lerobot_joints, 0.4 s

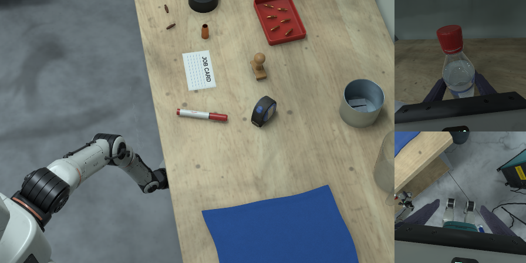R joints 124 2 -78 73 120 -110 80, 370 42 1013, 0 0 -100, 0 -100 0, 128. L joints 167 126 124 46 136 42 -6, 164 756 367, 38 75 -54, 89 -46 0, 72. Torso joints 161. Camera 734 -86 2396, -29 41 -87, 83 56 -2
{"right_j1.pos": 123.7, "right_j2.pos": 1.7, "right_j3.pos": -78.3, "right_j4.pos": 73.0, "right_j5.pos": 120.4, "right_j6.pos": -109.8, "right_j7.pos": 80.2, "right_grip.pos": 100, "left_j1.pos": 166.9, "left_j2.pos": 126.1, "left_j3.pos": 123.5, "left_j4.pos": 46.2, "left_j5.pos": 136.4, "left_j6.pos": 42.3, "left_j7.pos": -6.3, "left_grip.pos": 56, "t1.pos": 160.7}

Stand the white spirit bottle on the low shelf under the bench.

{"right_j1.pos": 123.7, "right_j2.pos": 1.8, "right_j3.pos": -78.3, "right_j4.pos": 73.2, "right_j5.pos": 120.4, "right_j6.pos": -109.7, "right_j7.pos": 80.3, "right_grip.pos": 100, "left_j1.pos": 168.5, "left_j2.pos": 128.4, "left_j3.pos": 123.0, "left_j4.pos": 42.0, "left_j5.pos": 134.3, "left_j6.pos": 41.0, "left_j7.pos": -4.6, "left_grip.pos": 52, "t1.pos": 161.0}
